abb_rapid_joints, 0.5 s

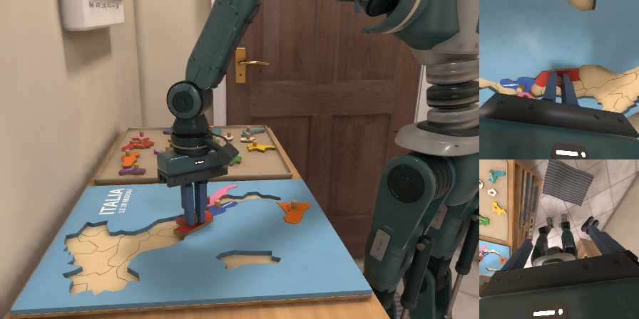R joints 96 34 -61 119 -69 115 -90, 332 -120 386, 0 0 -100, 0 -100 0, 110. L joints 39 114 -106 96 -61 28 -41, 80 629 36, -1 0 -100, 4 100 0, 11. Torso joints 499. Base. Camera -531 973 375, 77 -55 -32, -59 -81 0
T_ROB_R: MoveAbsJ [95.7,34.2,-61.3,118.5,-69.1,115.1,-89.8], vmax, fine, tool0;
T_ROB_R: g_MoveTo 110.0;
T_ROB_L: MoveAbsJ [39.1,113.8,-106.3,95.6,-61.2,28.0,-41.3], vmax, fine, tool0;
T_ROB_L: g_MoveTo 10.5;
Set_torso [499.4];
Set_base [0.0,0.0,0.0];

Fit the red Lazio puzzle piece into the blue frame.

T_ROB_L: MoveAbsJ [39.2,113.2,-106.9,95.2,-61.0,27.5,-41.4], vmax, fine, tool0;
T_ROB_L: g_MoveTo 0.3;
Set_base [0.1,0.0,0.0];
